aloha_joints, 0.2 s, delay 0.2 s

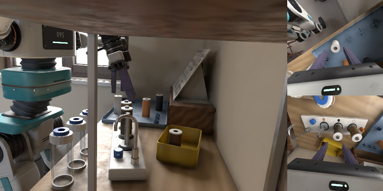R joints 113 28 -108 112 85 -68 71, 485 -62 208, 37 9 -92, -25 97 -1, 60. L joints 101 84 -102 138 -90 88 -144, 292 316 143, 0 -1 -100, 30 95 -1, 70. Torso joints 378. Base. Camera 707 -806 381, -23 95 -21, 97 24 5
[1.762, 1.473, -1.775, 2.416, -1.564, 1.544, -2.505, 0.55, 1.977, 0.487, -1.883, 1.948, 1.487, -1.194, 1.232, 0.47, 0.378, 0.000, 0.000, 0.000]

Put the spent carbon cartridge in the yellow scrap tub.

[1.761, 1.473, -1.776, 2.417, -1.567, 1.542, -2.505, 0.55, 1.915, 0.473, -1.930, 2.002, 1.384, -1.155, 1.327, 0.47, 0.379, 0.000, 0.000, 0.000]
